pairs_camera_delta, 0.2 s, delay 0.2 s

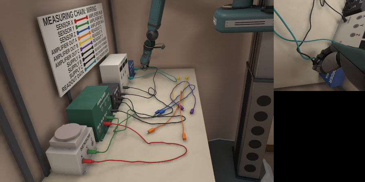R 68 -178 1440, 11 36 93, -56 79 -24, 10, tips 16 34 125, 24 59 126, 6 59 125. Base. Camera 567, -9 -89 -44

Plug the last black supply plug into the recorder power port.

position x=-24 y=+15 z=-4 rotation rx=+0.6 ry=-17.2 rz=-19.7 grip=-10 thumb thumb_x=+0 thumb_y=+13 thumb_z=-4 index index_x=-1 index_y=-7 index_z=-2 middle middle_x=-1 middle_y=-7 middle_z=-3 | base forward=+0 left=+0 turn_left=+0.0
